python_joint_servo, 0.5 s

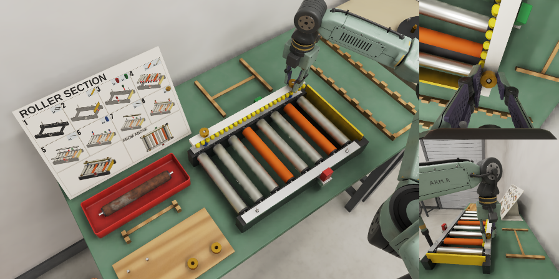R joints 63 110 -81 90 111 -99 -75, 731 -131 988, 0 0 -100, 96 26 0, 26. Torso joints 618. Base. Camera 236 486 1815, 46 -29 -84, -55 -84 -2
arm.servo_j([1.098, 1.923, -1.406, 1.577, 1.929, -1.724, -1.302])
arm.gripper.move(0.026)
torso.move(0.618)
base.move(0.000, 0.000, 0.000)

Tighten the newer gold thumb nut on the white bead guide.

arm.servo_j([1.109, 1.964, -1.440, 1.580, 1.968, -1.686, -0.307])
arm.gripper.move(0.016)
torso.move(0.617)
